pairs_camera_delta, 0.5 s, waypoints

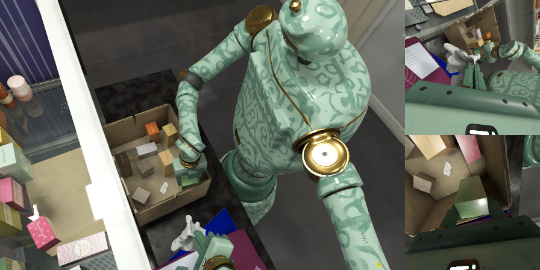R -50 161 1053, -6 63 77, 95 -20 24, 60. L -12 257 735, -34 -23 91, 37 -92 -9, 3. Base. Camera 1171, 11 -49 -86

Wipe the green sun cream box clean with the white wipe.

R: position x=+2 y=-74 z=-110 rotation rx=-3.6 ry=+2.7 rz=+6.0 grip=-10 | L: position x=-49 y=-77 z=+30 rotation rx=+3.9 ry=-7.2 rz=+1.7 grip=+3 | base forward=+0 left=+0 turn_left=+0.0
